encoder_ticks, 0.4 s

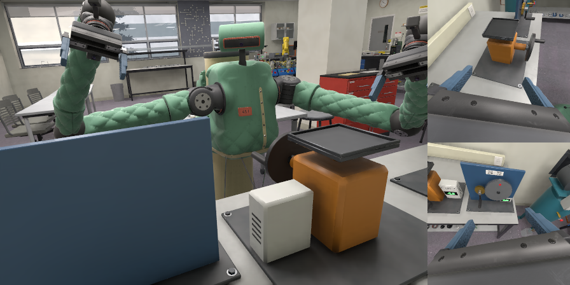R joints 8 82 42 120 -104 92 6, 567 -640 1226, 79 -13 -60, 9 -94 33, 110. L joints 75 28 -41 99 -95 78 -25, 829 -4 1131, 30 -75 -59, -95 -16 -27, 110. Torso joints 480. Camera 1243 -621 1242, -89 33 -32, 37 93 -6
2138,2983,2523,3412,867,3100,2112,110,2899,2361,1576,3179,970,2936,1766,110,480

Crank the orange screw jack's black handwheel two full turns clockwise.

2135,2999,2508,3427,876,3094,2152,98,2899,2362,1576,3179,971,2937,1766,110,480
